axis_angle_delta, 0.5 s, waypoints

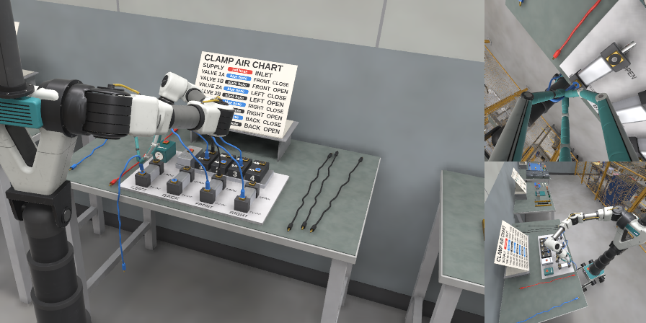R 492 -85 958, -46 29 -84, 4 -94 -34, 0, tips 0 -5 200, 2 4 198, -7 4 201. Base. Camera -934 -678 1803, 86 14 -48, 18 -98 5

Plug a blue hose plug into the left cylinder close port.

position: 0.0 -0.1 -0.5; gripper: 5.2; thumb: 0.0 3.2 -1.6; index: -3.1 -2.0 -1.9; middle: 4.0 -2.3 -2.4
base: 0.0 0.0 0.0
